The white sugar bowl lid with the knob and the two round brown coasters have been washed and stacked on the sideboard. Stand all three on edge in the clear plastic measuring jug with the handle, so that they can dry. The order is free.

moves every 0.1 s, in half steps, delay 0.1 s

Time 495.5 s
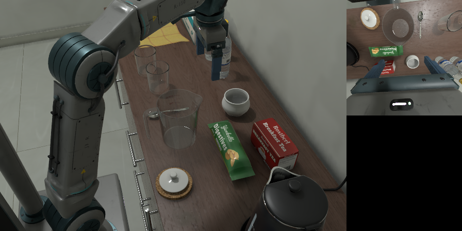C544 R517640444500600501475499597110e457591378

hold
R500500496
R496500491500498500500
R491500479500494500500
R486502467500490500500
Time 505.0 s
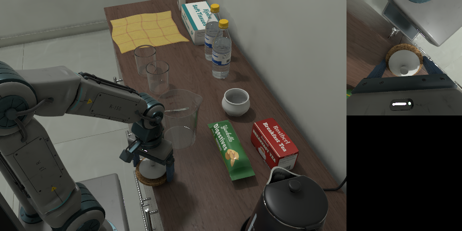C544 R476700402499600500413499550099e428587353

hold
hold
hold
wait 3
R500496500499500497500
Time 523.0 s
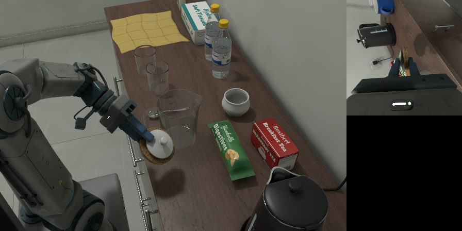C544 R477668401570560460448580530025e425587350

R516454509514500524500
R517454511514500524500
R516456513514500524500
R515458515514500524500
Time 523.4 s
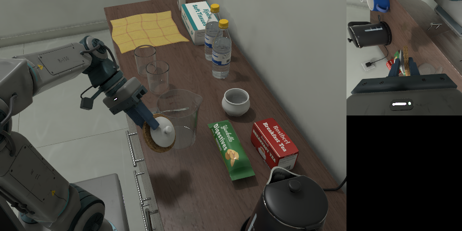C544 R480658403557576468435565538025e421589342

R514460519513500526500
R513462521513500526500
R513466521514500524500
R515468522513500523500
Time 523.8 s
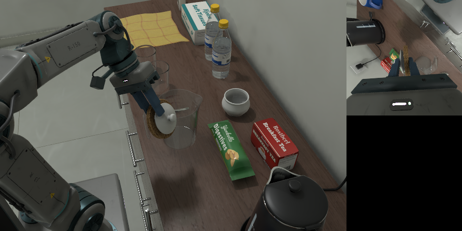C544 R483649407541588477424548544025e421589341

R515470522513502523500
R515472522513502523500
R513476521513500521500
R513480521512500520500
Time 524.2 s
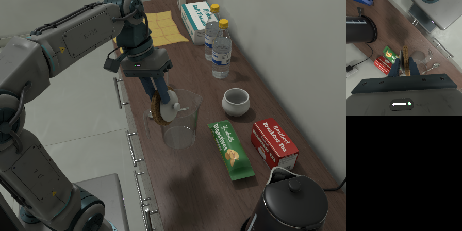C544 R486642413524596487417527549025e426588346

R513484523510500519500
R513486523510500519500
R512490525509500516500
R513492526508500514500
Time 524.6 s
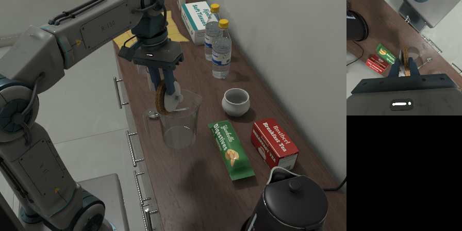C544 R489638418510599494414512550025e430587351

R512498525507500513500
R511500522508500511500
R512502520506500510500
R510504519505500507500
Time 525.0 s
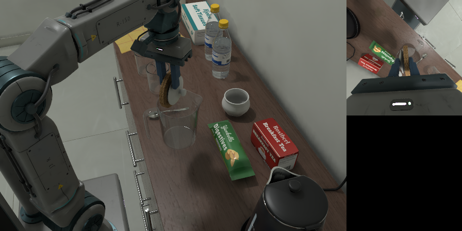C544 R491638422502600499414503550025e433586355

R509506521504500505500
R508508518503500504500
R509508516
R508508514
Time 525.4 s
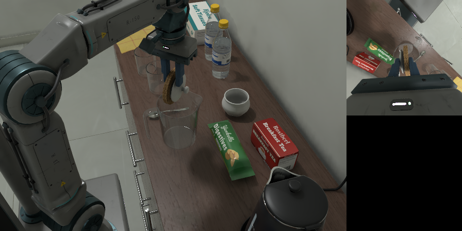C544 R493640426498600501414498550025e436586359

R507508513
R505508512
R504508509
R503506506
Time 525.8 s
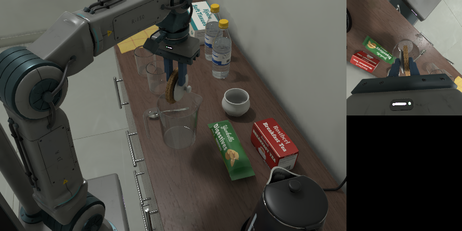C544 R494641429498600501414498550025e438587362

R503504506
R503504504
R500502500
hold
